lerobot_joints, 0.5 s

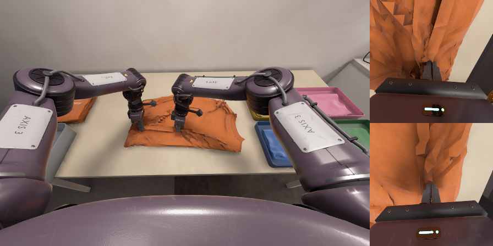R joints 88 -1 -118 59 -61 26 69, 509 29 38, -18 17 -97, -98 7 20, 2. L joints 90 21 -126 57 -75 31 40, 516 229 39, -34 0 -94, -94 -11 33, 2. Torso joints 746. Base. Head 0 55. Camera 128 -14 649, 57 1 -82, 0 -100 -1
{"right_j1.pos": 87.9, "right_j2.pos": -0.9, "right_j3.pos": -117.9, "right_j4.pos": 58.8, "right_j5.pos": -60.8, "right_j6.pos": 25.7, "right_j7.pos": 69.0, "right_grip.pos": 2, "left_j1.pos": 90.0, "left_j2.pos": 21.2, "left_j3.pos": -125.9, "left_j4.pos": 57.1, "left_j5.pos": -75.0, "left_j6.pos": 31.0, "left_j7.pos": 40.2, "left_grip.pos": 2, "t1.pos": 745.8, "forward.pos": 0.0, "left.pos": 0.0, "turn_left.pos": 0.0, "pan.pos": 0.0, "tilt.pos": 55.0}

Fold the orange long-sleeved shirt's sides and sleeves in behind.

{"right_j1.pos": 87.2, "right_j2.pos": -1.7, "right_j3.pos": -118.4, "right_j4.pos": 57.1, "right_j5.pos": -60.6, "right_j6.pos": 26.2, "right_j7.pos": 68.6, "right_grip.pos": 0, "left_j1.pos": 89.0, "left_j2.pos": 20.3, "left_j3.pos": -126.1, "left_j4.pos": 55.3, "left_j5.pos": -74.9, "left_j6.pos": 31.3, "left_j7.pos": 39.5, "left_grip.pos": 0, "t1.pos": 750.7, "forward.pos": 0.1, "left.pos": 0.0, "turn_left.pos": 0.0, "pan.pos": 0.0, "tilt.pos": 55.0}
